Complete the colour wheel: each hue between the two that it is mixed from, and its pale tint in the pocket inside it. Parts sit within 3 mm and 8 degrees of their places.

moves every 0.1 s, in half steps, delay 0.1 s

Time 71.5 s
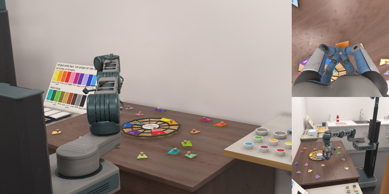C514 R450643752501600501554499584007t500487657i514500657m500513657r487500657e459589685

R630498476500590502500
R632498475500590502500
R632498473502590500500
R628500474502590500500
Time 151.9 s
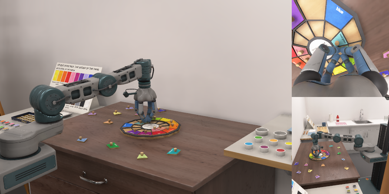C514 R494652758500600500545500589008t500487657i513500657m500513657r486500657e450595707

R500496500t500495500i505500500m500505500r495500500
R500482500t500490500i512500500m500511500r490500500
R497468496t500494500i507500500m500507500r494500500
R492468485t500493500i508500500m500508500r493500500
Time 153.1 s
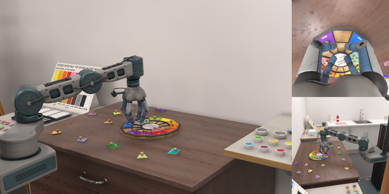C514 R480644733501600501541498591043t500469657i531500657m500531657r469500657e434589696

R473502449
Re464496487
Re457496494
Re457498496
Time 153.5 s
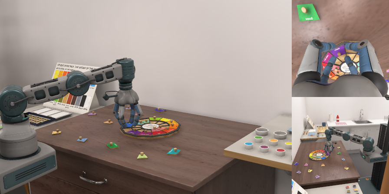C514 R474644722500600501540499592046t500468657i532500657m500532657r468500657e424588688

Re461502497
Re470504500
hold
hold
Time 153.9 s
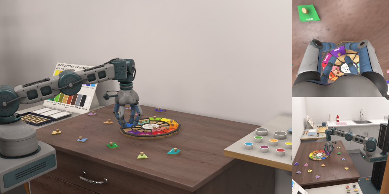C514 R474644722499600501540500592046t500468657i532500657m500532657r468500657e417587687

hold
hold
hold
hold
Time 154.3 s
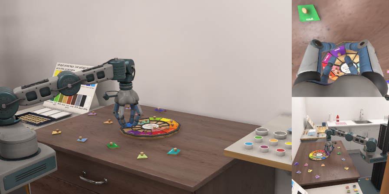C514 R474644722500600500540500592046t500468657i532500657m500532657r468500657e416588687

R494500487t500497500i502500500m500502500r498500500
R470502444500496500500
R446502403i502500500e379448444
R439500385500494500500e373414431
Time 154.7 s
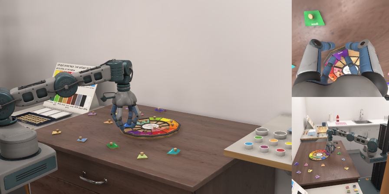C514 R470644715500600501538500592050t500465657i534500657m500534658r466500657e413588684

R437506370496494499500e382394420
R441508355493494495500e412394418
R459500393e449408451
R475510453496496499500e476438485
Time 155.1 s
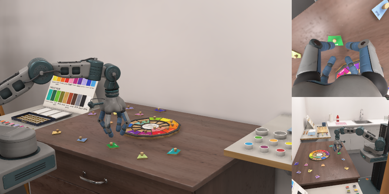C514 R460644693500600502535498594051t500465657i534500657m500534658r466500657e394570669

R482514472e487466496
R489506481
hold
hold
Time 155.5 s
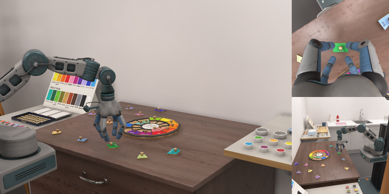C514 R457647688501600501534499594051t500465657i534500657m500534658r466500657e390561666

hold
R500502500
R500518500
R500536500t500505500i494500500m500494500r506500500e512502510
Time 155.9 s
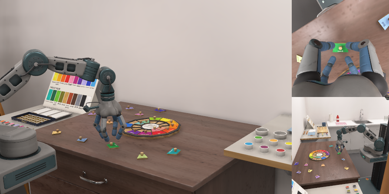C514 R457647688501600500534500594051t500465657i534500657m500534658r466500657e390561667

R500538500t500511500i488500500m500488500r512500500e514498514
R500526502t500511500i488500500m500488500r512500500e510496511
R500514502500500500500t500511500i488500500m500488500r512500500e507500507
R500506500t500511500i488500500m500487500r512500500e505498505
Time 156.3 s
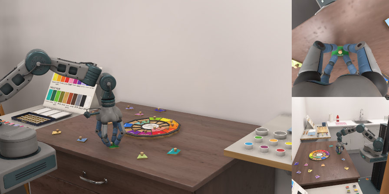C514 R457654688500600500534500594029t500476657i524500658m500524658r476500658e392561669

R500504502t500511500i489500500m500489500r511500500e503494506
R500502500t500502499i495500498m500495498r505500498e503492506
Rt500505497i490500495m500490495r510500495e503492506
R500498500t500509495i486500492m500486492r515500492
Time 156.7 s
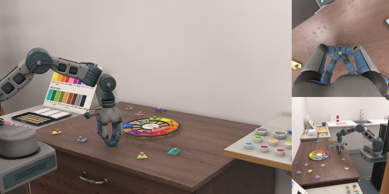C514 R457654688500600500534500594011t500484657i514500657m500514657r486500657e393560670

R498488500
R498474502500498500500i486500493r514500493e497482505
R504462514500490500500e500474516
R512458531500480500500e506476525
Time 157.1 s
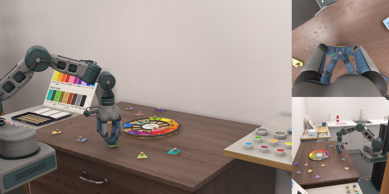C514 R456651689500600500533500595008t500486656i513500657m500512656r487500657e392558670

R524464553500468500500e515494534
R534472572502458500500
R541486589502452500500
R547490602502448498500
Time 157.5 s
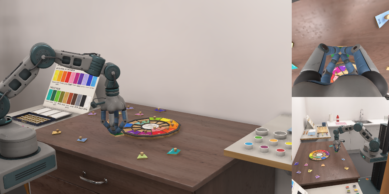C514 R462644701500600501508499600008t500486656i513500657m500512656r487500657e395556677

R548496612501446496500
R549498616501446496500
R549502618502446498500e554548567
R549502618503446495500e558548565
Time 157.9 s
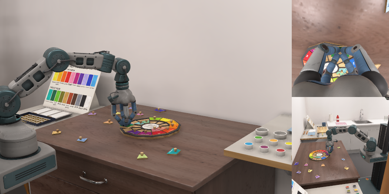C514 R472643724502600501470499595008t500486656i513500657m500512656r487500657e405563691

R549504618503446495500e564548566
R551504620503448495500e567548563
R549504616503448495500e569552559
R543502607501448496500e566550553
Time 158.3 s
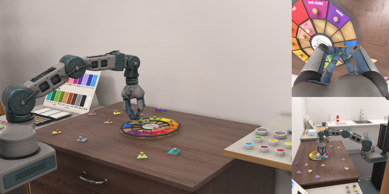C514 R482644749503600503436500577008t500486656i513500657m500512656r487500657e419573705

R537502588501450496500
R530508567501456496500
R522512543503468495500
R514512528504480497500
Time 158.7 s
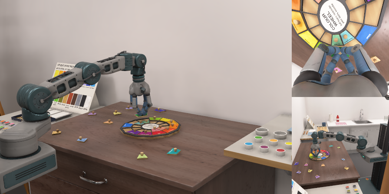C514 R489645766504600503414501551008t500486656i513500657m500512656r487500657e432583715

R508508515i487499493m500488494r514499492
R505504503502498500500
hold
hold
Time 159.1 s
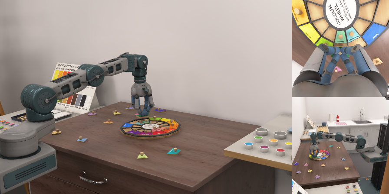C514 R490646769504600505411502545008t500486656i513500657m500512657r487500657e436585715

hold
R500510500
R498518500
R500522498
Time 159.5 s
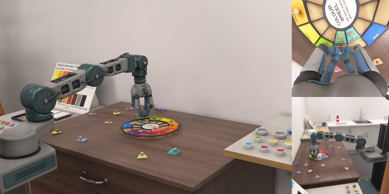C514 R490647768504600505411501545008t500486656i513500657m500512657r487500657e436585715

R502518498i487499492r514499492
R502514498i487499493r514499492
R500510500t500506497i490499494m500491495r511499494
R500508500t500502499i497500498m500497498r504500498
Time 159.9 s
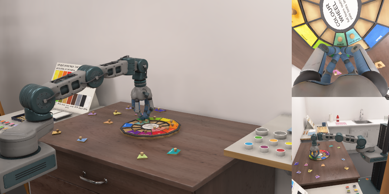C514 R490651768504600505411501545008t500486656i513500657m500512657r487500657e435587715

Rt500499500i501500500m500501500r499500500
R500502500t500497500i503500500m500503500r497500500
R498496498t500495500i506500501m500505500r495500500
R498482500t500490501i512500501m500512501r490500500
